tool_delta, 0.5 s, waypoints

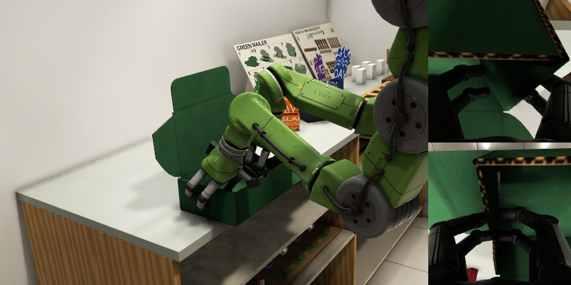R 94 470 1164, -14 97 19, -61 6 -79, 0, tips 16 -10 128, 18 4 129, -18 2 128, -18 -13 129. L -48 457 997, -41 85 33, -61 0 -79, 38, tips 18 27 130, 18 -27 130, -18 -22 129, -18 27 130. Base. Camera 1297, -2 31 95, 100 7 0

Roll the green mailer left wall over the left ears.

R502500504501500500500t504517486i494474475m494478479r494527478 L505505508500495500484t500492498i500511497m500508497r500487496 B499500500
